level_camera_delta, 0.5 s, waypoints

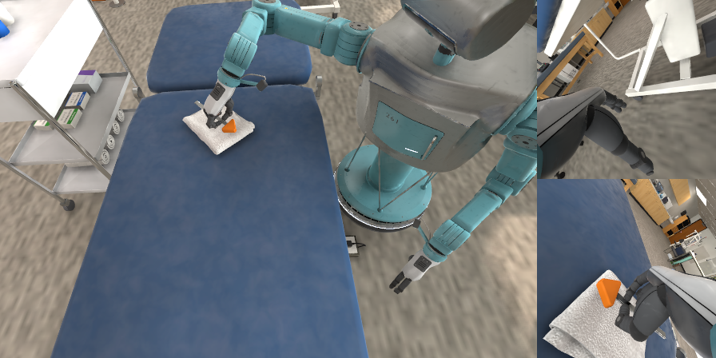R -176 597 587, -9 98 16, -74 4 -67, 1, tips 17 35 106, 20 56 107, 6 45 63. L 409 957 207, 1 100 1, 68 -1 73, 96, tips 15 12 123, 21 -106 124, 4 -106 125. Camera 1402, -4 85 53, 100 5 0

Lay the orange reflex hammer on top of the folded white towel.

R499502513501501500499t502506498i501493496m500501500
